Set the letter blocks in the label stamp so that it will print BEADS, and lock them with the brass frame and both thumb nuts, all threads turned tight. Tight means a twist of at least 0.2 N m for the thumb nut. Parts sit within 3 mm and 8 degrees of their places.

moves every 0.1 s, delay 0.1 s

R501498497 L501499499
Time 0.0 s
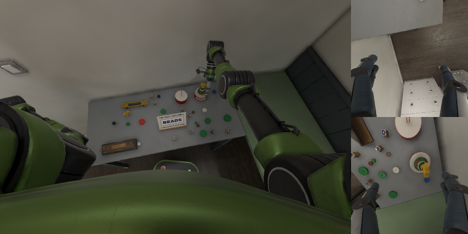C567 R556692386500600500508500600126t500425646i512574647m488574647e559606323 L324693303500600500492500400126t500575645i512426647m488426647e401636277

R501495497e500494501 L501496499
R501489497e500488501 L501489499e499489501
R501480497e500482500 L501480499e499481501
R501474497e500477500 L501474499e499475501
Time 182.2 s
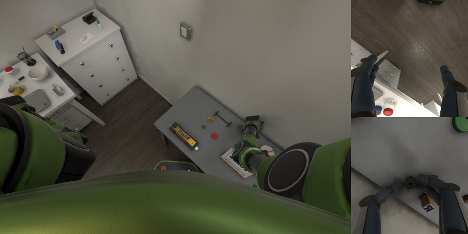C567 R640754325500600500400500492036t500473645i512526646m488526646e579649266 L324693303500600500492500400126t500575645i512426647m488426647e400635278

Rt500505500i500495500m500496500
Rt500505500i500496500
Rt500505500i500495500m500496500
Rt500505500i500495500m500496500
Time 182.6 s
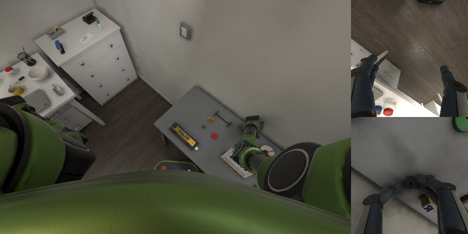C567 R640754325500600500400500492024t500479645i512520646m488521646e579649266 L324693303500600500492500400126t500575645i512426647m488426647e400635278

Rt500505500i500495500
Rt500499500i500501500m500496501
hold
Rt500503499i500497499m500500499
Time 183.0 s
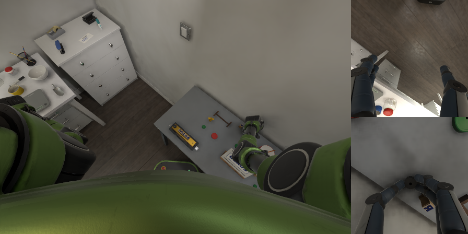C567 R640754325500600500400500492019t500482646i512518647m488518646e579649266 L324693303500600500492500400126t500575645i512426647m488426647e400635278

Rt500508498i500494499m500499499
Rt500511497i500492498m500497498
Rt500508498i500494499
R501499499i500493498
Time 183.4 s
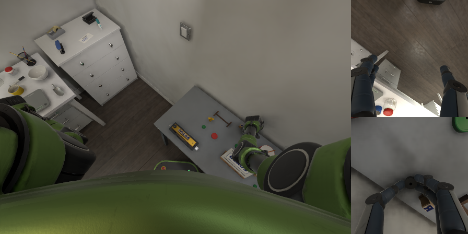C567 R640754325500600500400500492017t500483645i512518647m488518646e579649266 L324693303500600500492500400126t500575645i512426647m488426647e400635278

R501497499m500495499
R501492499t500507497i500492497
R500484499m500495498
R493477498500499500500t500508497
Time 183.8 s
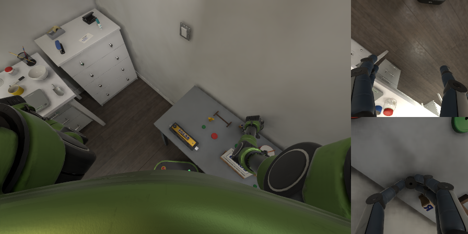C567 R640753324500600500400500492017t500484645i512518647m488517646e579649265 L324693303500600500492500400126t500575645i512426647m488426647e400635278

R481472495500495500500
R463472490500489501500
R446476486500482501500m500495498
R432481483500474500500
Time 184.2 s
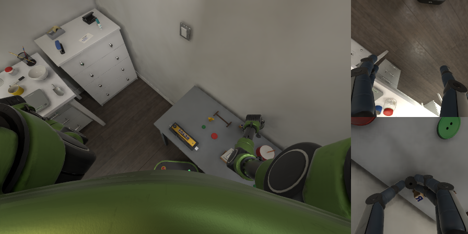C567 R635745323500600500401500488017t500484645i512518647m488517646e572652257 L324692303500600500492500400126t500575645i512426647m488426647e400635278

R423486482500468500500
R419489481500463500500
R418490481500460501500
R418490480500458501500
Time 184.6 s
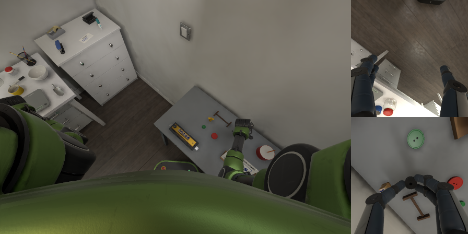C567 R612740319501600500410501457017t500484645i512518647m488517646e559655239 L324693303500600500492500400126t500575645i512426647m488426647e400635278

R418490480500456501500
R418490480501455501500
R418490481501454502500
R418491480500455502500
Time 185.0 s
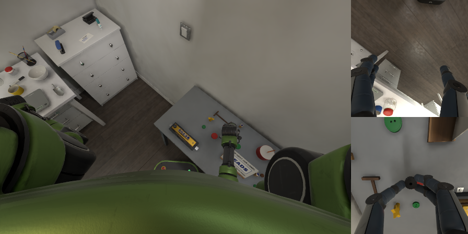C567 R586737313501600499439500421017t500484645i512518647m488517646e555652220 L324693303500600500492500400126t500575645i512426647m488426647e400635278

R418491481500457502500
R419491481500460502500
R420492481500463502500
R425494481500469502500
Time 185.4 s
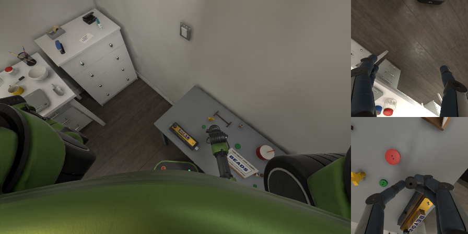C567 R559733308501600500482500402017t500484645i512518647m488517646e563649210 L324693303500600500492500400126t500575645i512426647m488426647e400635278

R435497484500475502500
R448503487500482501500
R463510490500488501500
R477513493500493501500
